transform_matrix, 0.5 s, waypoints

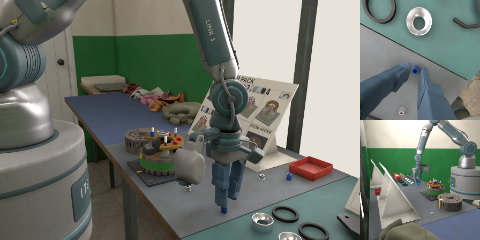R 491 -55 38, 0 1 -100, -83 -56 0, 20. Camera 328 -632 399, 10 96 -27, 99 -11 0
matrix: 0.562 -0.827 -0.002 0.491 -0.827 -0.562 0.006 -0.055 -0.006 -0.001 -1.000 0.038; gripper: 0.020

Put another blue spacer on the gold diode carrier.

matrix: 0.555 -0.832 0.004 0.493 -0.832 -0.555 -0.004 -0.054 0.006 -0.002 -1.000 0.014
